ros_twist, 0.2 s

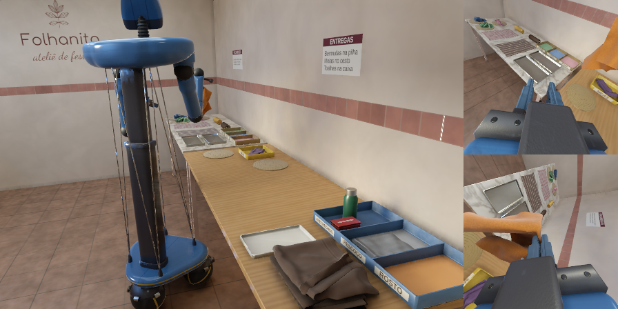R 637 -62 533, 82 33 -47, 44 18 88, 6. L 494 267 406, 90 -24 -37, -26 -97 0, 29. Base. Camera -1703 -1123 720, 91 32 -28, 32 -95 -4

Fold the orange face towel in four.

right_twist: {linear: {x: 0.000, y: 0.000, z: 0.000}, angular: {x: 0.00, y: 0.00, z: 0.00}}
right_gripper: {position: 0.007}
left_twist: {linear: {x: 0.000, y: 0.000, z: 0.000}, angular: {x: 0.00, y: 0.00, z: 0.00}}
left_gripper: {position: 0.029}
cmd_vel: {linear: {x: -0.186, y: -0.130}, angular: {z: -0.01}}
